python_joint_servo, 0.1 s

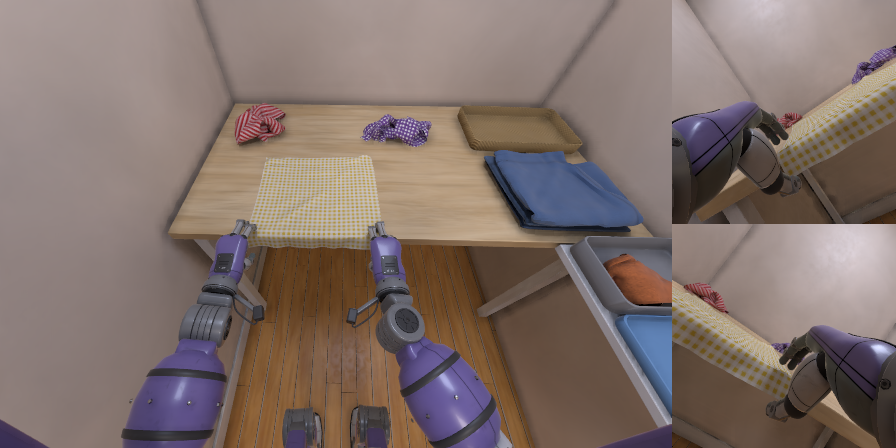R joints 8 13 -27 109 -71 -30 78, 460 -95 799, 69 0 -72, 72 1 69, 57, tips 15 11 124, 24 84 126, 6 84 125, -10 40 66. L joints 2 7 1 110 -8 -6 15, 464 214 800, 69 0 -72, -72 0 -69, 57, tips 15 -14 124, 24 -85 125, 6 -86 125, -10 -40 66. Torso joints 443. Base. Head 0 54. Camera 154 0 1317, 58 0 -81, 0 -100 0
right.servo_j([0.142, 0.230, -0.473, 1.898, -1.244, -0.524, 1.357])
right.gripper.move(0.057)
right.move_thumb(0.015, 0.011, 0.124)
right.move_index(0.024, 0.084, 0.126)
right.move_middle(0.006, 0.084, 0.125)
right.move_ring(-0.010, 0.040, 0.066)
left.servo_j([0.031, 0.128, 0.017, 1.919, -0.137, -0.113, 0.267])
left.gripper.move(0.057)
left.move_thumb(0.015, -0.014, 0.124)
left.move_index(0.024, -0.085, 0.125)
left.move_middle(0.006, -0.086, 0.125)
left.move_ring(-0.010, -0.040, 0.066)
torso.move(0.443)
base.move(0.000, 0.000, 0.000)
head.move(0.000, 0.950)

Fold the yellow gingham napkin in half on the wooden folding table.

right.servo_j([0.142, 0.230, -0.473, 1.898, -1.243, -0.525, 1.356])
right.gripper.move(0.054)
right.move_thumb(0.015, 0.012, 0.124)
right.move_index(0.024, 0.082, 0.126)
right.move_middle(0.006, 0.082, 0.125)
right.move_ring(-0.010, 0.040, 0.065)
left.servo_j([0.031, 0.127, 0.018, 1.918, -0.138, -0.112, 0.267])
left.gripper.move(0.046)
left.move_thumb(0.015, -0.021, 0.124)
left.move_index(0.024, -0.079, 0.125)
left.move_middle(0.006, -0.079, 0.125)
left.move_ring(-0.010, -0.040, 0.064)
